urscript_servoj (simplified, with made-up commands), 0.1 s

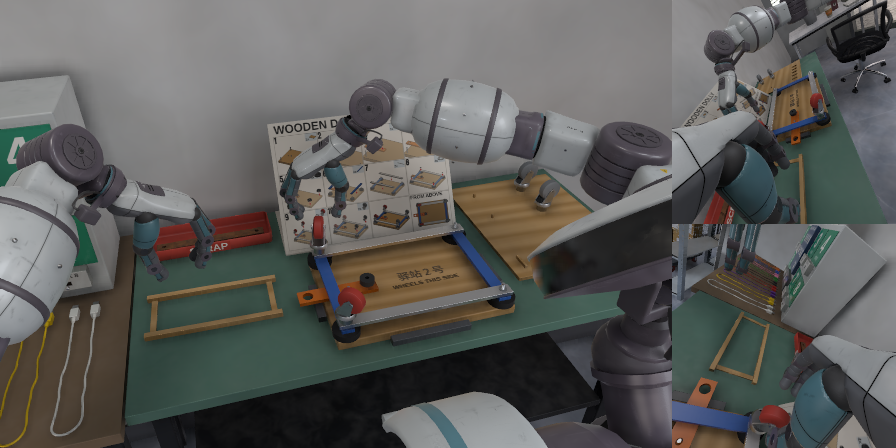R joints 130 16 -85 75 103 -61 -17, 835 161 158, 0 0 -100, 27 96 0, 56, tips 21 20 153, 30 96 154, 6 96 154. L joints 117 77 -62 99 118 -84 -45, 658 433 214, 0 0 -100, -34 94 0, 42, tips 21 -27 153, 29 -90 155, 5 -89 155. Torso joints 284. Base. Camera -89 341 771, 80 -19 -57, -25 -97 -3
right: servoj([2.2708, 0.2843, -1.4905, 1.3032, 1.7951, -1.0686, -0.3047])
right: rq_move(135)
right: set_thumb([0.021, 0.020, 0.153])
right: set_index([0.030, 0.096, 0.154])
right: set_middle([0.006, 0.096, 0.154])
left: servoj([2.0441, 1.3405, -1.0790, 1.7256, 2.0624, -1.4606, -0.7881])
left: rq_move(164)
left: set_thumb([0.021, -0.027, 0.153])
left: set_index([0.029, -0.090, 0.155])
left: set_middle([0.005, -0.089, 0.155])
set_torso([0.284])
set_base([0.000, 0.000, 0.0000])

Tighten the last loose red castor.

right: servoj([2.2558, 0.2862, -1.4926, 1.3056, 1.7851, -1.0593, -0.3085])
right: rq_move(155)
right: set_thumb([0.021, 0.025, 0.153])
right: set_index([0.030, 0.091, 0.154])
right: set_middle([0.006, 0.091, 0.154])
left: rq_move(165)
left: set_index([0.029, -0.089, 0.154])
left: set_middle([0.005, -0.090, 0.155])
set_base([0.000, 0.000, -0.0001])
